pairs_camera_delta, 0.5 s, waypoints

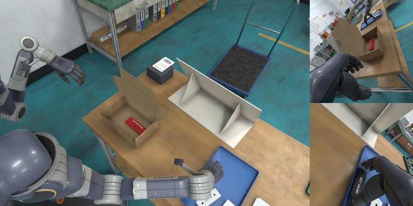R 206 302 826, 2 60 80, 69 -59 42, 96, tips 15 -11 123, 21 105 124, 4 105 126, -12 106 122, -28 102 104. L -390 -101 958, 19 59 78, -94 -14 33, 60, tips 15 -9 125, 21 -84 125, 4 -84 126, -12 -85 122, -27 -87 109. Base. Camera 1708, 0 -61 -79

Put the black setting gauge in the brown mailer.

R: position x=+0 y=+3 z=+2 rotation rx=+0.0 ry=+0.0 rz=-0.1 grip=-9 thumb thumb_x=+0 thumb_y=+11 thumb_z=+1 index index_x=+0 index_y=-9 index_z=+1 middle middle_x=+0 middle_y=-8 middle_z=+0 ring ring_x=+0 ring_y=-8 ring_z=+0 little little_x=+0 little_y=-8 little_z=+3 | L: position x=+0 y=+0 z=+0 grip=+1 thumb thumb_x=+0 thumb_y=+0 thumb_z=+0 index index_x=+0 index_y=+0 index_z=+0 middle middle_x=+0 middle_y=+0 middle_z=+0 ring ring_x=+0 ring_y=+0 ring_z=+0 little little_x=+0 little_y=+0 little_z=+0 | base forward=+0 left=+0 turn_left=+0.0
